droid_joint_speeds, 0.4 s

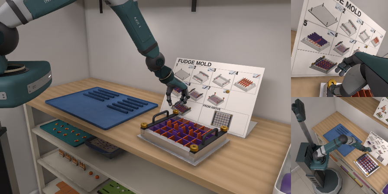R joints -22 53 95 -7 15, 639 259 949, -3 15 -99, 98 18 0, 34, tips 15 22 124, 24 71 125, 6 71 125. Torso joints 780. Base. Camera 437 -696 1309, 6 94 -33, 100 -7 0

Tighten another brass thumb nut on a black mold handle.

[0.04, -0.26, 0.27, 0.00, -0.12, 0.57, 0.000, -0.010, 0.000, 0.000, 0.010, 0.000, 0.000, 0.010, 0.000, 0.000, 0.000, 0.000, 0.000]
